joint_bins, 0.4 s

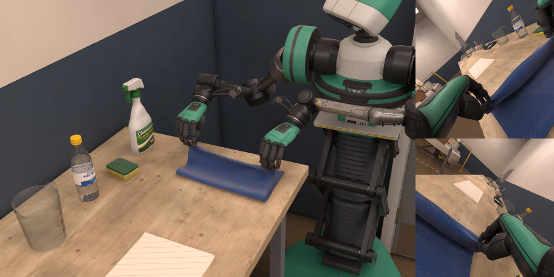R joints -21 36 46 130 57 -66 -4, 401 -448 89, 31 -1 -95, 95 -1 31, 0, tips 15 35 124, 22 48 125, 4 48 125, -13 47 122, -27 49 110. L joints 91 5 -97 110 28 -82 91, 417 -178 86, 29 -12 -95, -89 34 -31, 0, tips 17 -41 123, 21 -57 126, 4 -56 125, -12 -51 122, -27 -53 109. Torso joints 277. Camera 1517 254 859, -75 -43 -50, -47 88 -6

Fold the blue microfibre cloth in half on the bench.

101 90 140 142 137 146 97 0 128 128 128 128 128 128 128 128 128 128 128 128 128 128 128 119 121 111 142 108 112 148 0 128 128 128 128 128 128 128 128 128 128 128 128 128 128 128 128
